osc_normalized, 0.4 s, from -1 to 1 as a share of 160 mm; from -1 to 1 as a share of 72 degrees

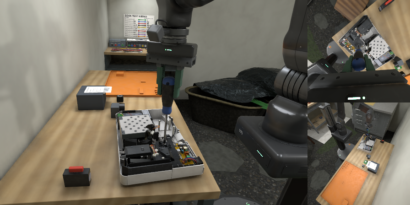R 495 77 211, 0 0 -100, 89 -45 -1, 32. Camera 566 523 379, -7 -91 -41, -100 6 5

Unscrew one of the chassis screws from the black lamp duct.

[0.001, 0.001, 0.000, 0.002, 0.004, 0.653, 0.58]
